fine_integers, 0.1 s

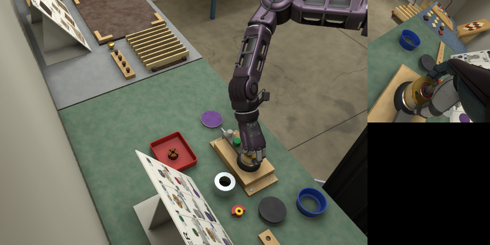R 449 -186 94, 2 -1 -100, 16 99 0, 46, tips 11 5 104, 20 64 105, 6 64 105, -9 36 46, -18 35 43. Base. Camera 871 156 861, -31 -55 -78, -87 49 0
44888,-18610,9377,2454,31076,-107,4614,1131,527,10437,2001,6429,10541,563,6373,10515,-860,3627,4645,-1794,3475,4294,0,0,0

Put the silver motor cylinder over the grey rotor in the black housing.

44799,-18576,9358,2448,31078,-121,3103,1334,2033,10338,1980,5669,10429,463,5670,10315,-884,3552,4711,-1770,3472,4295,7,-8,-1
